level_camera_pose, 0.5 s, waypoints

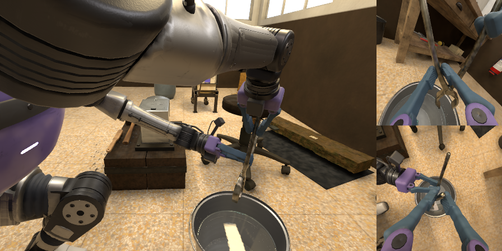R 175 197 455, 17 90 40, 87 5 -49, 9. L 179 306 480, 86 6 -50, -33 -70 -64, 10. Camera 548, 1 39 92, 100 -3 0
R544549364517590540587505451009 L545576370586506450467430436010

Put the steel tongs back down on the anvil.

R544549364517590540587505451000 L544574368587506450460449424000
